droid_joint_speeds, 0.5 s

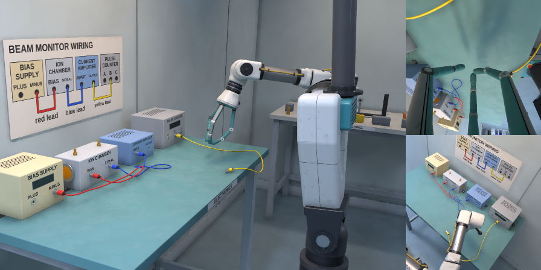R joints 113 91 -100 120 102 -75 -116, 505 -420 82, 25 31 -92, -81 59 -2, 17, tips 0 -31 199, 6 3 199, -6 3 200. Torso joints 283. Base. Camera -110 1046 525, 39 -88 -26, -91 -42 4

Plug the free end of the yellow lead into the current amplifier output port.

[0.11, 0.13, -0.07, 0.34, 0.14, -0.17, -0.47, 0.91, 0.000, 0.000, 0.000, 0.000, 0.000, 0.000, 0.000, 0.000, 0.000, -0.007, 0.000, 0.000, 0.000]
